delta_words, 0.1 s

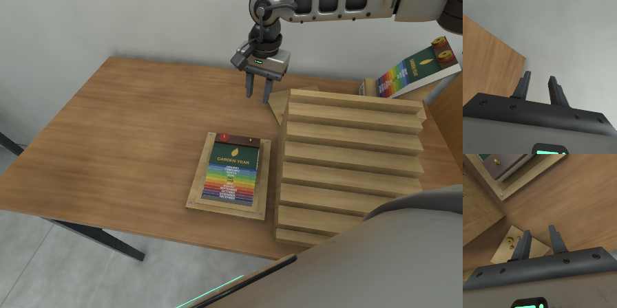R 69 366 446, 0 100 0, -89 0 46, 36. L -461 254 306, -24 23 94, -5 -97 22, 36. Base. Head -23 55. Camera 448, 0 82 57, 100 0 0

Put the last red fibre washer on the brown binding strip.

R right 49 down 6 away 38 cw 9 L right 0 B500500500
